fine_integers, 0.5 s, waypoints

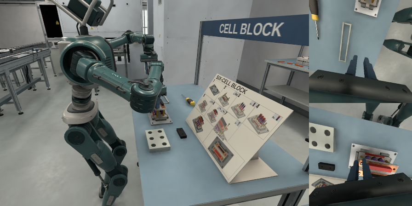R 364 -157 97, 0 0 -100, -41 91 0, 12. L 375 160 202, 0 0 -100, -100 0 0, 20. Base. Camera 208 -949 484, 16 89 -42, 98 -18 -1
36368,-15694,9657,6638,-30682,-55,1182,37479,15986,20153,22224,-22203,8,2002,0,0,0

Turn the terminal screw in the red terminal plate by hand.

36617,-15980,9657,14730,-27772,-46,10,37493,15963,20135,22213,-22204,0,2002,-12,10,-3
